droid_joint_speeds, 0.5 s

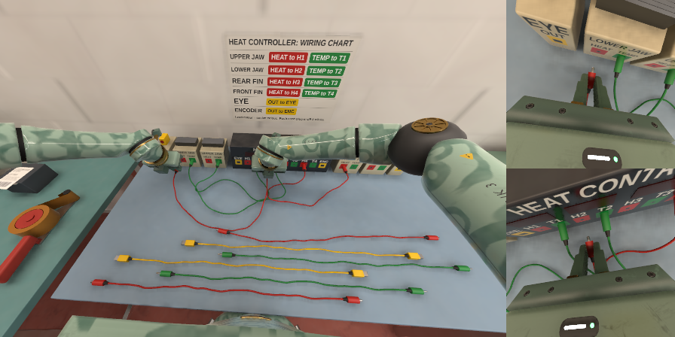R joints 94 9 -114 80 -135 71 -116, 574 -25 50, 43 0 -90, 0 -100 0, 12. L joints 103 51 -126 93 -124 48 -136, 574 331 52, 43 0 -90, 1 -100 1, 12. Torso joints 350. Base. Camera 141 4 536, 68 4 -73, 6 -100 0

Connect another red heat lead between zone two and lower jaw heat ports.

[-0.02, -0.05, 0.02, -0.17, 0.08, -0.04, -0.12, 1.00, -0.03, -0.09, 0.03, -0.17, 0.17, -0.01, -0.16, 1.00, 0.000, 0.000, 0.000, 0.000]
